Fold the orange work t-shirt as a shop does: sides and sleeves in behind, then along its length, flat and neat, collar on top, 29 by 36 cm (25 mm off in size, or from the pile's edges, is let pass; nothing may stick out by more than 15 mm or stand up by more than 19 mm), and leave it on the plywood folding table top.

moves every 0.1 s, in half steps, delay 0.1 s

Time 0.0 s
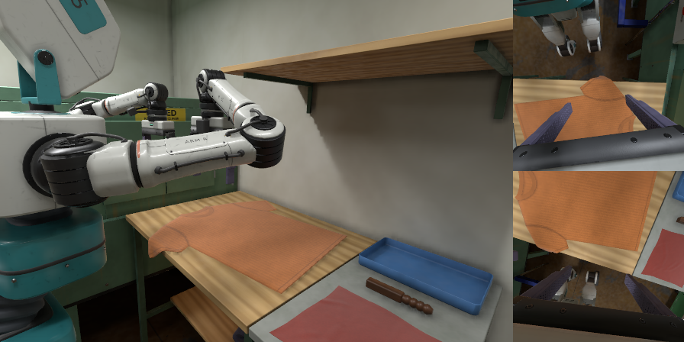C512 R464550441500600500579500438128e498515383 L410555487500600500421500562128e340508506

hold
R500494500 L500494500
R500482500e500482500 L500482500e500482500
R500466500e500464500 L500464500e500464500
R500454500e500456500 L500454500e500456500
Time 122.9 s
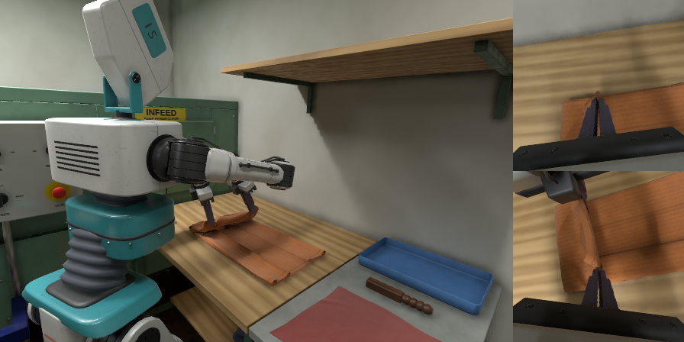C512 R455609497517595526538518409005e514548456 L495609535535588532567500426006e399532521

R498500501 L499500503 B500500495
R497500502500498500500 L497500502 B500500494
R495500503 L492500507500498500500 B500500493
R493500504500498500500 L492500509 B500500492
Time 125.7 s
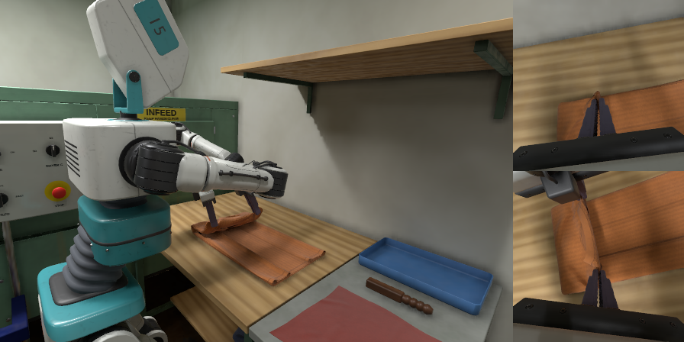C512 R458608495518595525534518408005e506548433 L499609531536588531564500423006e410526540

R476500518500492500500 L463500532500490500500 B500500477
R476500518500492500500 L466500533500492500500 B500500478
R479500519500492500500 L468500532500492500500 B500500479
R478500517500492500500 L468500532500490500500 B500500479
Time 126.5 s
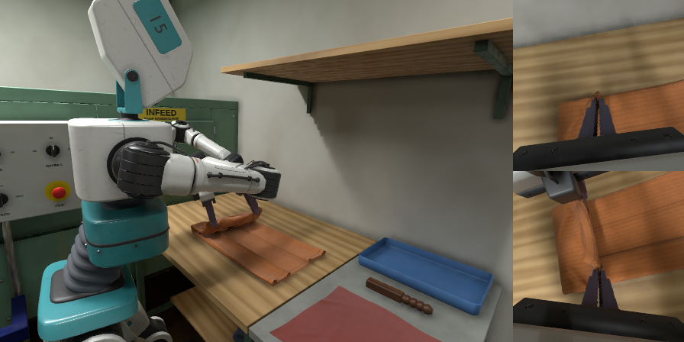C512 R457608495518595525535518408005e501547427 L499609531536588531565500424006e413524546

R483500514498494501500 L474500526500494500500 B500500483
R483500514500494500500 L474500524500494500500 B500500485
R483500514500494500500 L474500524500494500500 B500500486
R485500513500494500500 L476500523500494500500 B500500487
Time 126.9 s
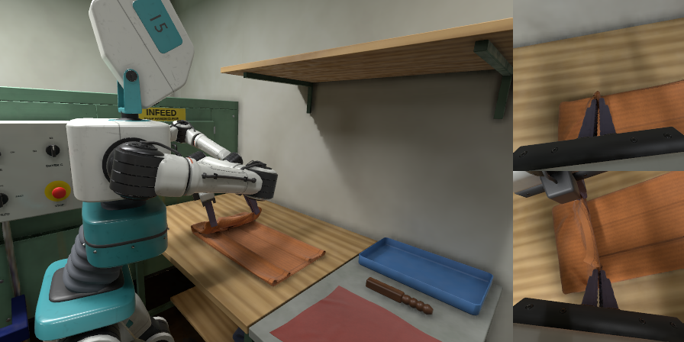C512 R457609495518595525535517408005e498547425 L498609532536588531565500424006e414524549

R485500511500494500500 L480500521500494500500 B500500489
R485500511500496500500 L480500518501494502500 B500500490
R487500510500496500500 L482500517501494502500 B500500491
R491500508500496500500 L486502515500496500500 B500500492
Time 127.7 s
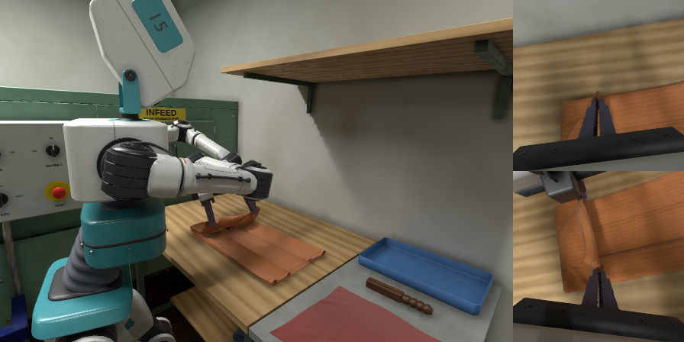C512 R456609496518595525537518409005e495547424 L496609533535588531566500425006e414525551

R497500502 L494500506
R497500502 L496500505500498500500
L498500504e498496501
Re499506498 Le500494500
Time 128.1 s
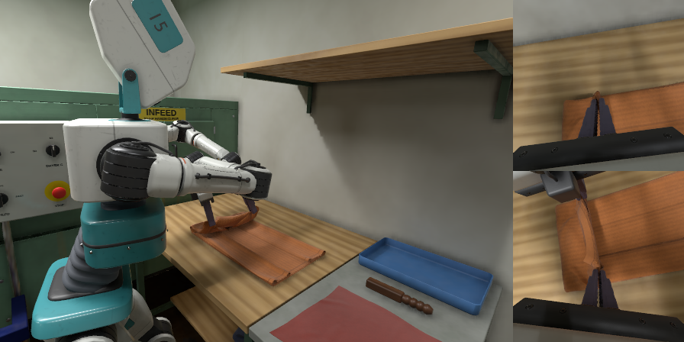C512 R455609497518595526537518409005e494547424 L495609534535588532567500426006e413525552

R500500500
hold
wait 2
R500500500 L500500500
hold
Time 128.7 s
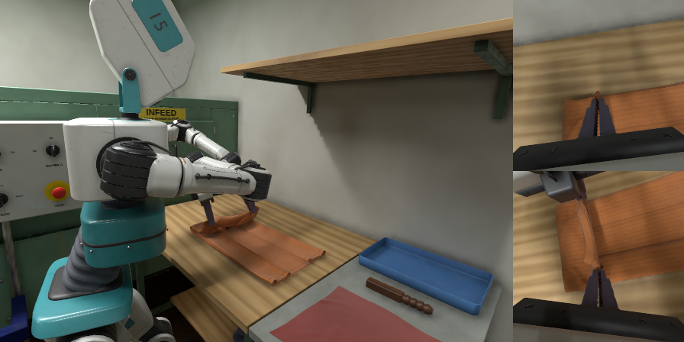C512 R455609497518595526537518409005e494547424 L495609534535588532567501426006e413524552

R504500495 L504500495
R511500487500498500500 L511500487
R517500481 L517500481
R518500479 L519500480
R521500477500500500500 L522500478
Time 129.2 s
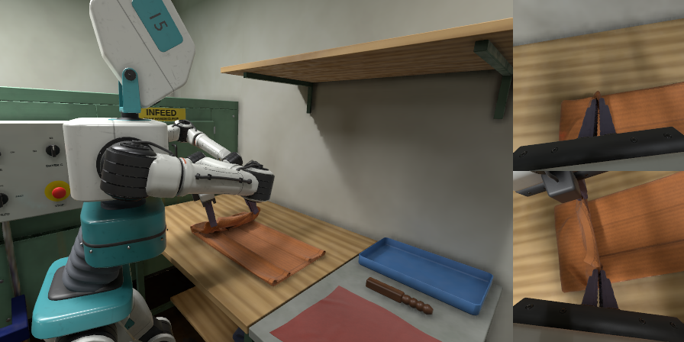C512 R457609495517595526538518409005e496547422 L497609532535588532567500426006e416524551

R524500473 L525500475499500498500
R525500472502500499500 L525500472
R525500472 L527498471
R528500468502502499500 L529498470
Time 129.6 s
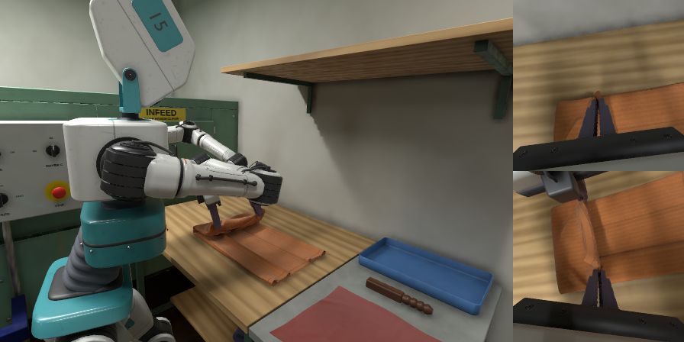C512 R463609489518595527539519410005e501547415 L503609526535588531567500426006e422525547

R530500467503502501500 L530500467
R531500466 L530500467e536496470
R531500466503500501500 L531500466e534498471
R531498466e520502445 L533500465e533504470
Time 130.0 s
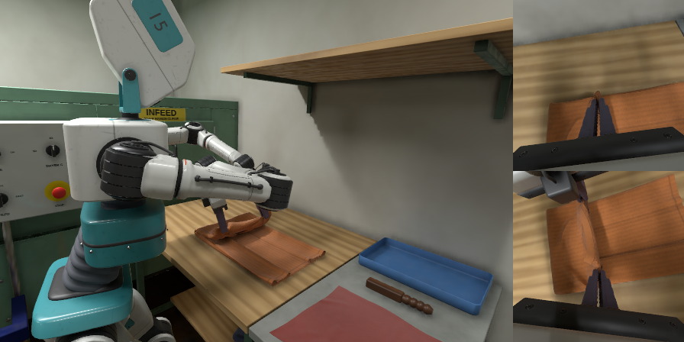C512 R468608483518594529538521410005e506547405 L508609520535588531567500426006e429525541

R532500463503502501500 L533500465
R532502463504502500500 L533500465
R533500465504500500500 L532498463
R532502463504500500500 L530502464
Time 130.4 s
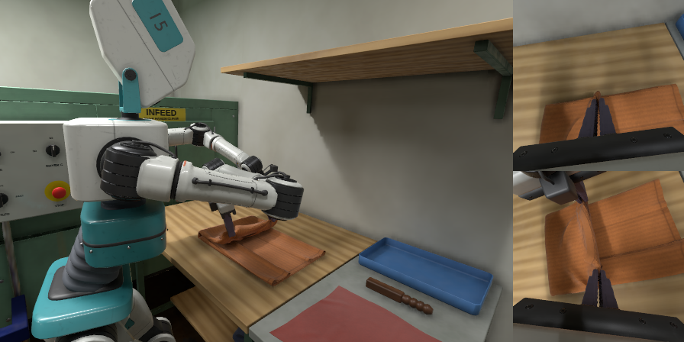C512 R476608475518593532538524410005e510547392 L516609513535588532567500426006e437526534

R530502464504502500500 L531502466
R531502466505502502500 L531502466
R531502469505500502500 L532502468
R530504467505500502500 L531504469
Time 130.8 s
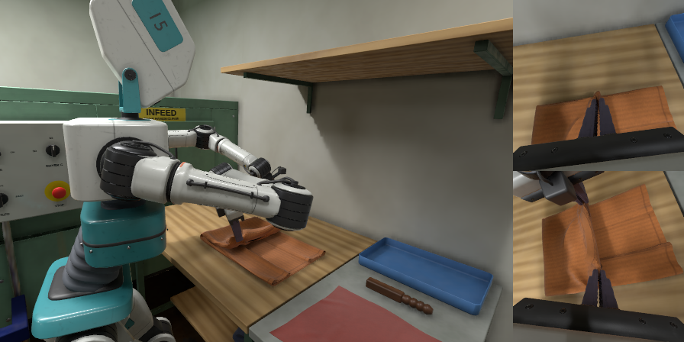C512 R484609466518592536538528412005e512547378 L524609504535588531567500426006e443528527

R528506468505502502500 L529504470
R527506471505502502500 L527504471
R525504472505502502500 L525504472
R525502475505500502500 L525504475
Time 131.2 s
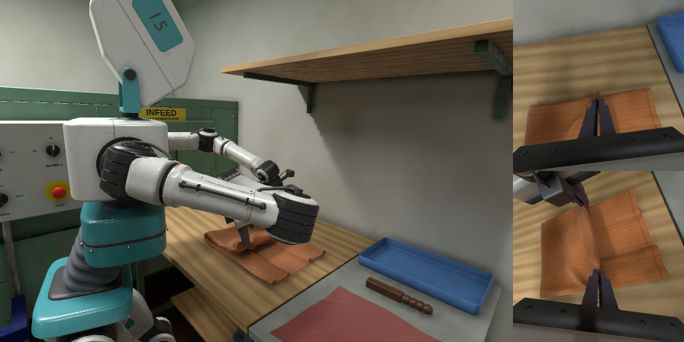C512 R491610460517590540537532413005e511547364 L530610497535588532567500426006e448530518

R521504477505500502500 L521504477
R519504480505502502500 L519504480
R517504481504502500500 L518502483
R513502486 L514500488
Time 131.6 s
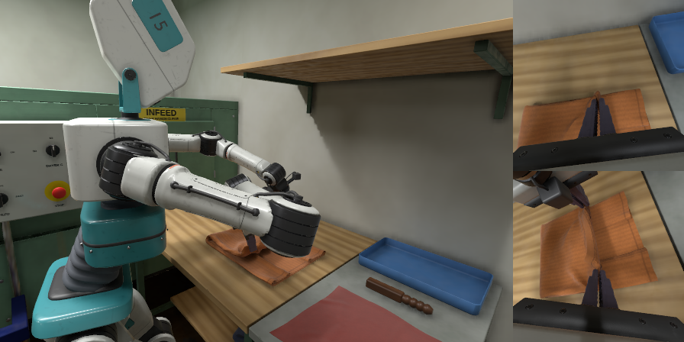C512 R495611454516588544536536414005e509547354 L535611492535588531567500426006e452532512

hold
hold
hold
R500500500501500502500 L500500500
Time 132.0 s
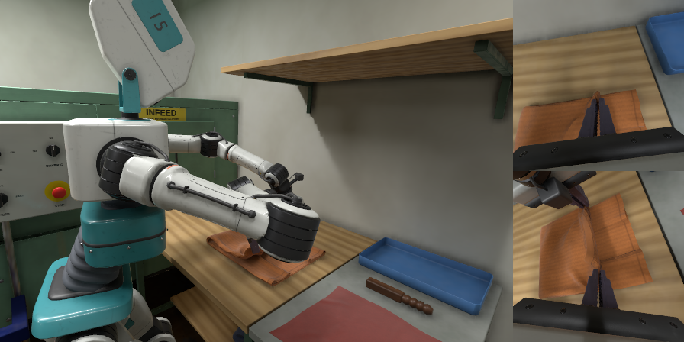C512 R497611453517588545536537414005e508546351 L537611490535588531567500426006e453533509

hold
hold
hold
R502500496 L503502498
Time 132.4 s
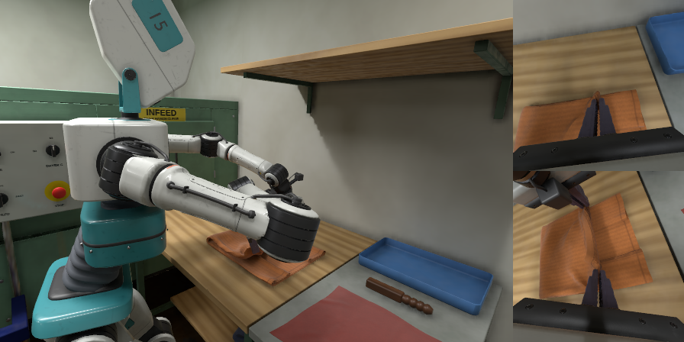C512 R497611453516588545536537415005e508546350 L537611490535588531567500426006e453533509

R505502493503500501500 L508502493
R508504491 L508504491
R510506490503500501500 L508504491
R510506490504500502500 L510504490
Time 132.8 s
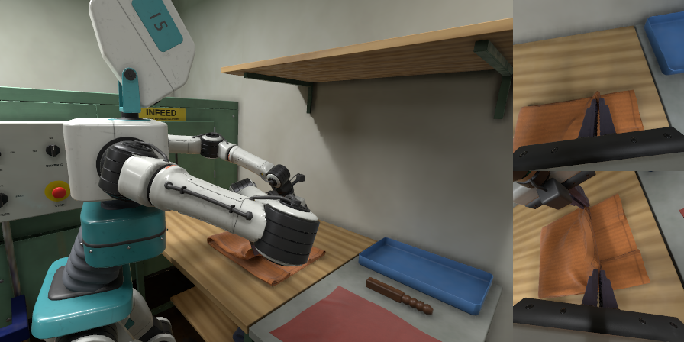C512 R499611451516587547536539415005e507546348 L538612489535588532567500426006e453534507

R509506488504500502500 L511506487
R511506487505502502500 L513506486
R511506487505500502500 L513506486
R513506486505500502500 L512506489
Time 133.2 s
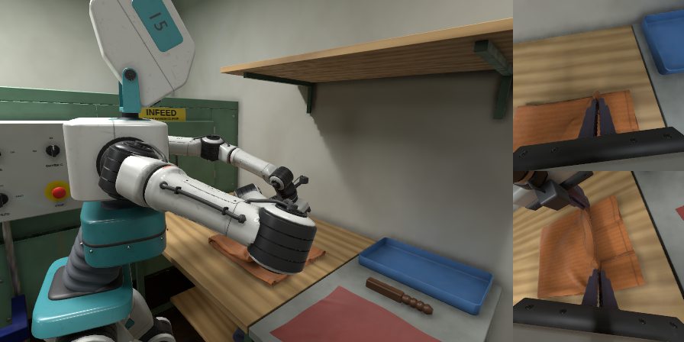C512 R501613449515586549535542416005e505546343 L540613486535588531567500426006e455535503

R511508487505500504500 L512508489
R509510488505500504500 L512508489
R512510489505500502500 L512508489
R510508490505500502500 L510508490
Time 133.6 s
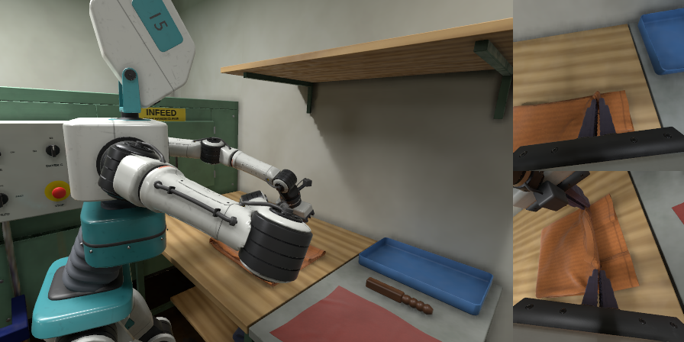C512 R504615446513584553535546418005e502546337 L543615483535588531567500426006e456537498

R508506491505502502500 L508508491
R507506492504502502500 L508508493
R505506493504500502500 L506506494
R502504496
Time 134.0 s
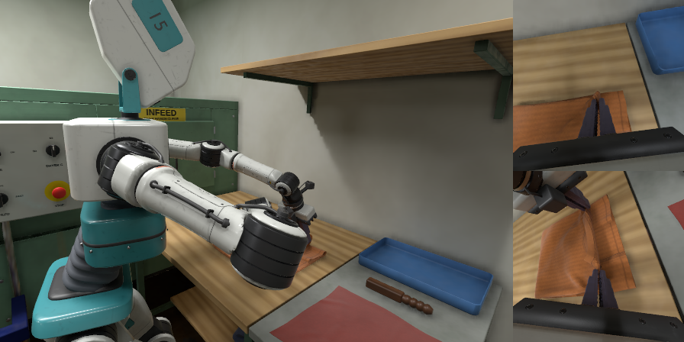C512 R505616444512582555534549420005e500545333 L545617482535588531567500426006e456539493

L503500498
L502500499
hold
hold
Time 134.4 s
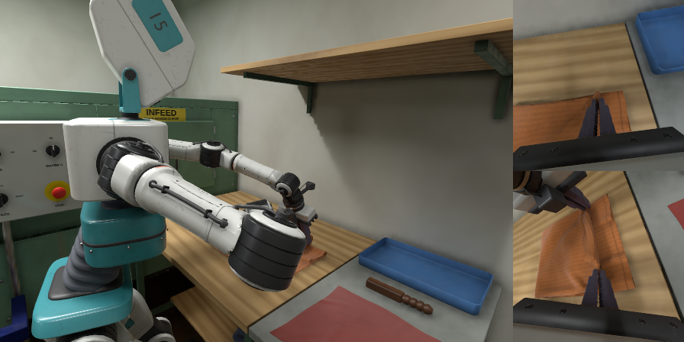C512 R506617444512582556534550420005e499545332 L546617481535588531567500426006e456540492

R501498497497500499514 L503498498497500499514
R503496494494500497515 L504498495496500498515
R503494494491500496500 L506498494495500496500
R503496494491500496522 L506498494494500494519
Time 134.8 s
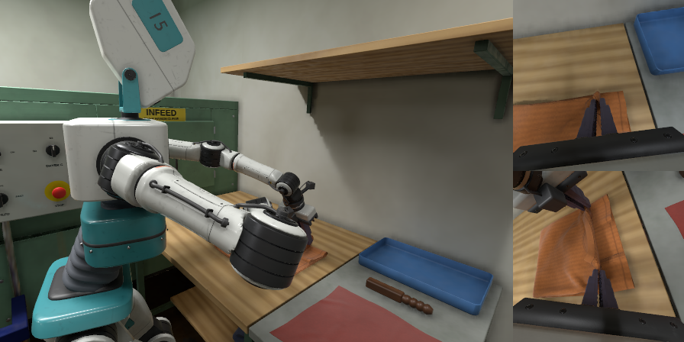C512 R506616443513584553535547419005e500545333 L546616480536588530567498426019e456539493

R505498493491500496500 L506498494494500494500
R504498491489500497503 L506498494493500495500
R502498492487500498500 L506498494493500495500
R503498494490498499500 L505498493493500492500
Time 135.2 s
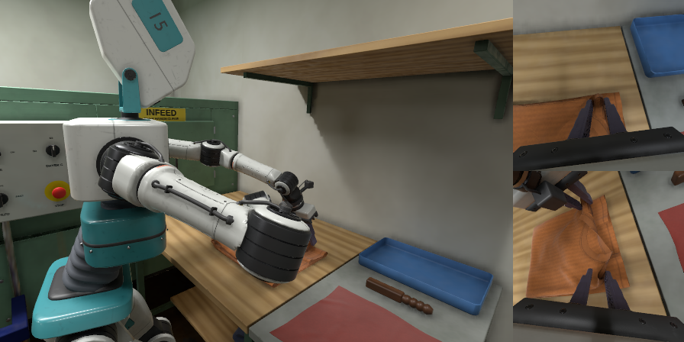C512 R507615441515587547536539415030e501544335 L548616479540588525567491426028e456539496

R505500493492498498500 L505498493493500492500
R506500490492500498500 L507498492493500495505
R509502488492500498500 L510498490493500495500
R510502485492500498500 L511498487493500495500
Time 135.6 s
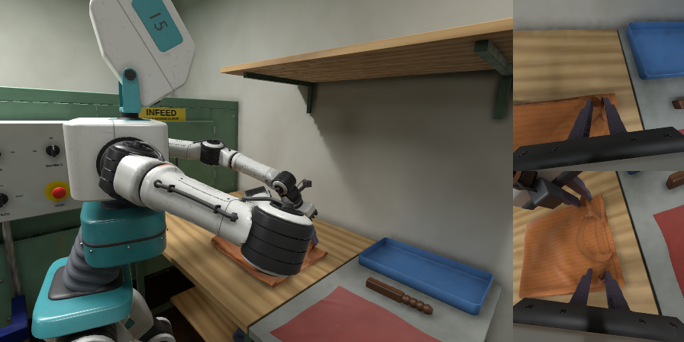C512 R508615439516590541537533413030e503544337 L549615477544587521566484427028e455539499

R511502482492500498500 L514498485492500493500
R512500481 L515498482491500492497
R514500480497500499500 L513498483491500492500
R514500480 L513498483493500492500
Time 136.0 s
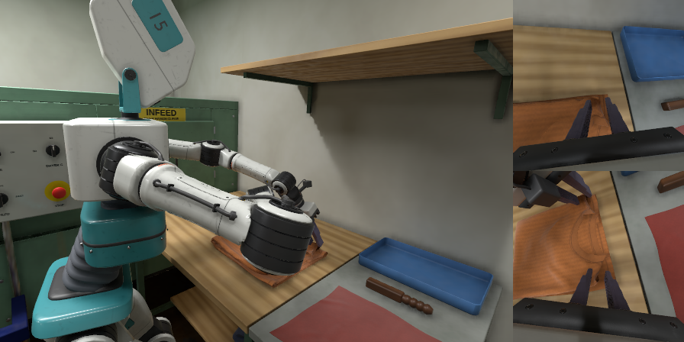C512 R511616435518591537538528412030e503543337 L552615474549586515565476428033e455540499

R515496482 L514496485494500494500
R513490483 L513492486494500494500
R510484485 L507484489
R508476486 L502474492
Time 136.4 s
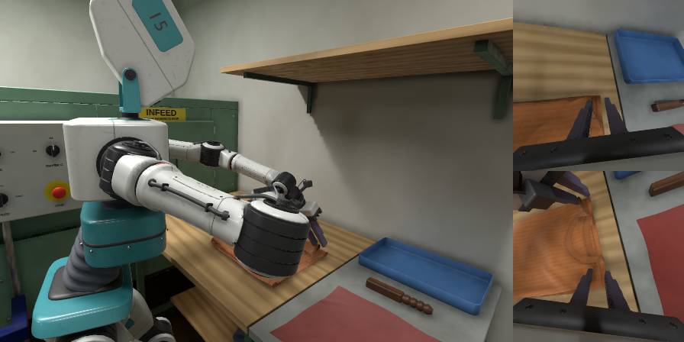C512 R514615431518592536538528412030e501541333 L555614471553584512564470429030e455540499

R506466485 L497466495
R506458485 L493460499
R504454486 L488456502502500503500
R501456490 L485456502503500505500
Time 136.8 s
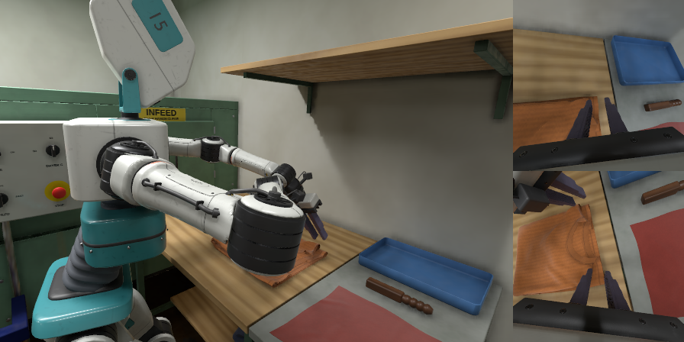C512 R515606428518591536538528412030e498538329 L554605470553584512564470429030e455536500

R499474494e498482497 L489474501504500502500
Re500492500 L497492502
L499500503501500502500
L500502500
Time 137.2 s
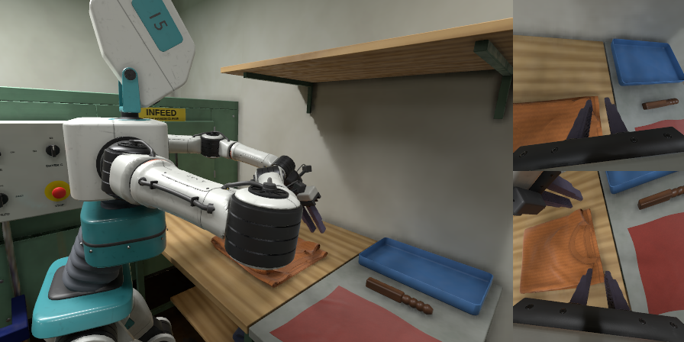C512 R515601427518591536538528412030e497535327 L552601470552585513564472429030e455532502

hold
L498500501500500500504
L493502508501506502500
R500498500 L487502514502514503500
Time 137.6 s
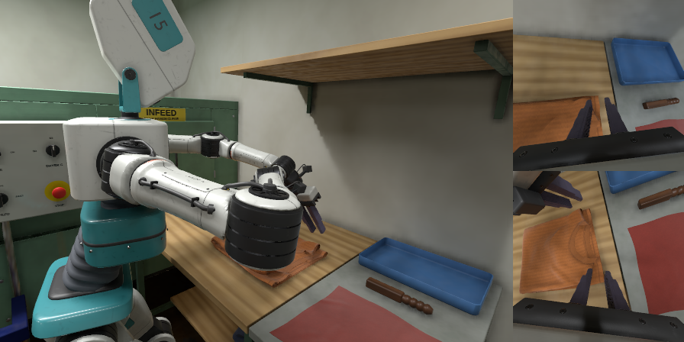C512 R515601427518592536538528412030e497535328 L552601470551585513564473428030e455532502

L482504517503518505500
R501500502500502500500 L480504521504518507500
R504502507501506502500 L478506522504520507500
R506504515501508506500 L476506523504522507500
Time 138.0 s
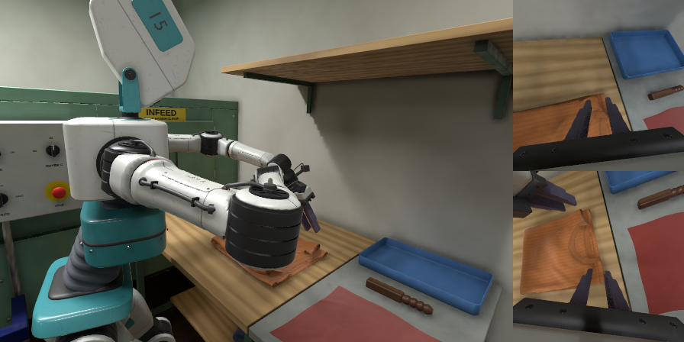C512 R515601427518592536537528411030e498535328 L548602475549587509555477419034e453532509

R509504520500510509500 L473506525505524509500e486490536
R510504522500514509500 L472506527506526510505
R509504525500514509500 L470508528506526510500
R510506526501514511500 L468510529506528510503
